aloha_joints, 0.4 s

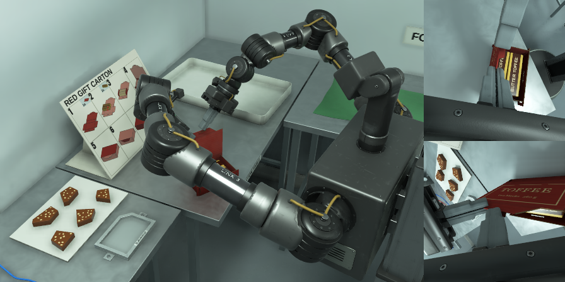R joints 118 27 -104 105 -42 12 23, 567 -25 187, 26 59 -76, -30 -70 -64, 0. L joints 108 13 -100 64 -66 52 43, 587 19 164, -25 -59 -77, -92 40 0, 1. Torso joints 623. Base. Camera -154 959 1023, 46 -66 -59, -82 -57 -1
[1.883, 0.224, -1.739, 1.121, -1.144, 0.901, 0.744, 0.01, 2.057, 0.471, -1.821, 1.829, -0.735, 0.204, 0.393, 0.00, 0.623, 0.000, 0.000, 0.000]

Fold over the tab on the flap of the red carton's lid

[1.882, 0.222, -1.740, 1.115, -1.143, 0.901, 0.744, 0.00, 2.059, 0.467, -1.835, 1.871, -0.716, 0.175, 0.423, 0.00, 0.623, 0.000, 0.000, 0.000]
